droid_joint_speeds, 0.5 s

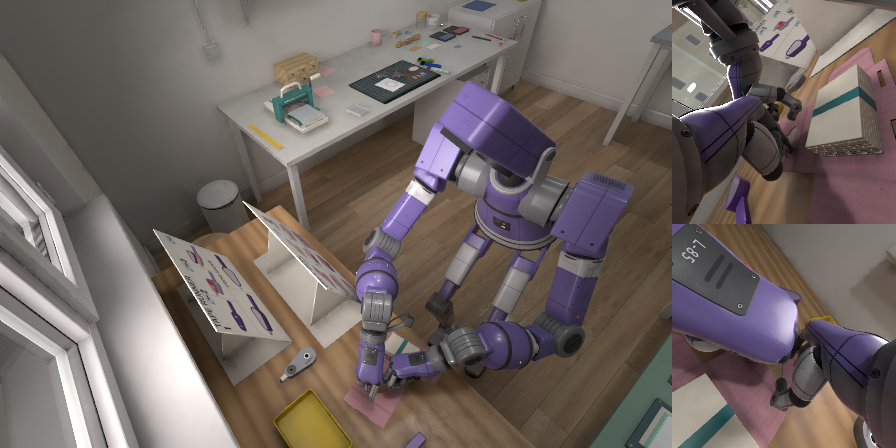R joints 74 14 -36 88 29 -78 10, 614 -39 14, 0 0 -100, 89 45 0, 22, tips 17 21 107, 17 72 108, 6 44 74, -10 40 66. L joints 56 15 -31 102 27 -53 -21, 593 2 16, 48 -8 -88, -54 76 -37, 0, tips 21 -44 80, 19 -41 122, 6 -44 74, -10 -40 66. Torso joints 344. Base. Camera 896 188 1001, -47 -50 -73, -66 74 -9

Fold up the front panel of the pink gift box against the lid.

[0.38, -0.27, -0.13, -0.66, 0.07, -0.03, -0.06, 0.78, 0.000, 0.000, 0.000, 0.000, 0.000, 0.000, 0.000, 0.000, 0.000, 0.000, 0.000, 0.000, 0.07, 0.27, 0.01, 0.01, 0.83, 0.13, -0.40, 1.00, 0.000, 0.000, 0.000, -0.004, -0.016, 0.009, 0.000, 0.000, 0.000, 0.000, 0.000, 0.000, 0.000, 0.000, 0.000, 0.000]
